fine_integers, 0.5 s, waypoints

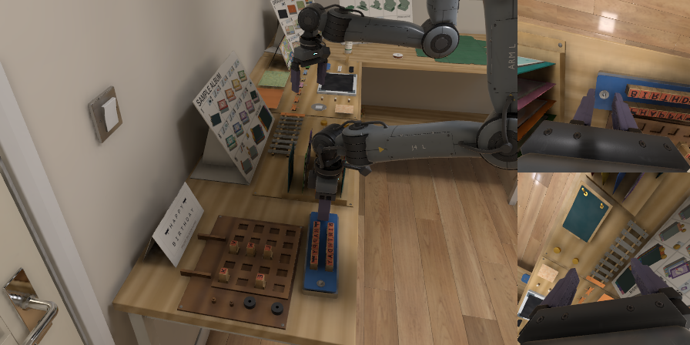R 340 -272 210, 0 0 -100, 71 71 0, 94. L 246 147 44, 0 0 -100, 0 100 0, 33. Base. Camera 238 953 735, 18 -79 -58, -98 -20 -2
34038,-27197,20971,11976,29025,-40,9400,24589,14746,4412,28,31405,0,3291,0,0,0

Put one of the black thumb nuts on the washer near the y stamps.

34045,-27209,20983,11977,29025,-39,9400,25297,17798,7531,-180,31395,-1,3591,-7,2,0
